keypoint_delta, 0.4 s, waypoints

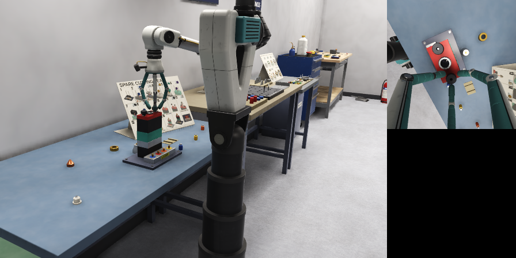R -155 334 1408, 0 100 0, -15 0 99, 32, tips 0 -22 198, 20 11 200, -19 12 199. Base. Camera 548, 1 29 96, 100 -3 0

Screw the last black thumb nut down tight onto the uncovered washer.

R501500500544501532453501469t500497501i501501500m498501500 B500500500
